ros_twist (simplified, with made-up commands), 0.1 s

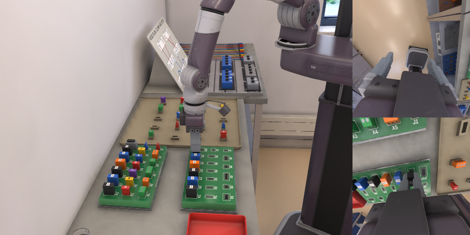R 449 -331 68, 0 0 -100, -87 -49 0, 15. L 523 195 193, 0 0 -100, 0 -100 0, 94. Base. Camera 1205 176 644, -70 -54 -46, -59 81 -4

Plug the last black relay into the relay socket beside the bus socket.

right_twist: {linear: {x: -0.003, y: 0.002, z: -0.010}, angular: {x: 0.00, y: 0.00, z: 0.00}}
right_gripper: {position: 0.000}
left_twist: {linear: {x: 0.000, y: 0.000, z: 0.000}, angular: {x: 0.00, y: 0.00, z: 0.00}}
left_gripper: {position: 0.094}
cmd_vel: {linear: {x: 0.000, y: 0.000}, angular: {z: 0.00}}
